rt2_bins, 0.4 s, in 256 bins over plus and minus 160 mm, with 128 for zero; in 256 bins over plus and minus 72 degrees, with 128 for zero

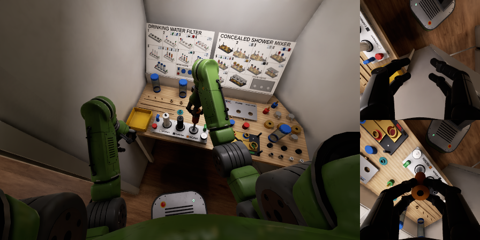R 501 -141 233, -1 1 -100, -50 87 1, 12, tips 19 -13 146, 18 15 146, -18 16 146, -18 -14 147. L 385 209 216, 0 0 -100, -72 69 0, 41, tips 19 29 147, 18 -28 146, -18 -28 147, -18 28 146. Base. Camera 100 -8 848, 51 -6 -86, -12 -99 0

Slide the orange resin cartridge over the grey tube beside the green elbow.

0 127 128 103 127 126 128 255 128 128 128 128 128 128 128 128 128 128 128 128 128 128 128 128 128 128 172 128 128 128 128 128 128 128 128 128 128 128 128 128 128 128
